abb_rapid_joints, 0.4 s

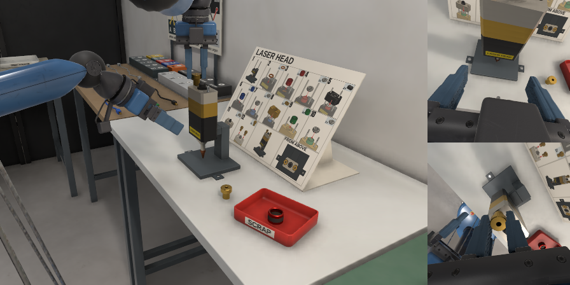R joints -42 56 42 0 -98 167, 554 215 243, 0 0 -100, 82 -57 0, 25. L joints 4 -24 121 14 -48 -19, 454 200 144, 76 -13 -64, -17 -98 0, 94. Torso joints 819. Base. Camera 15 -511 453, 58 71 -40, 77 -63 0
T_ROB_R: MoveAbsJ [-42.3,55.8,42.1,0.0,-98.0,167.3], vmax, fine, tool0;
T_ROB_R: g_MoveTo 24.8;
T_ROB_L: MoveAbsJ [3.9,-24.0,120.7,14.3,-48.2,-18.6], vmax, fine, tool0;
T_ROB_L: g_MoveTo 94.0;
Set_torso [819.0];
Set_base [0.0,0.0,0.0];

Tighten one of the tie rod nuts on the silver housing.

T_ROB_R: MoveAbsJ [-42.3,55.8,41.9,0.0,-97.8,157.3], vmax, fine, tool0;
T_ROB_R: g_MoveTo 39.8;
Set_base [0.1,0.1,0.0];
